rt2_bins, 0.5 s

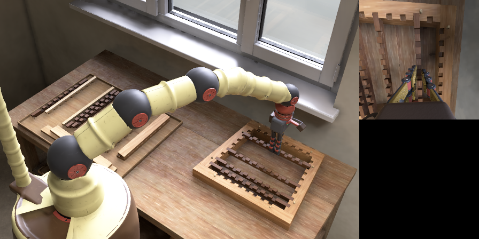R 760 -345 65, 0 0 -100, 100 -3 0, 13. Base. Camera -485 -761 1388, 59 43 -68, 58 -81 0

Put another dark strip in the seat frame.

0 128 128 125 128 128 128 238 128 128 128
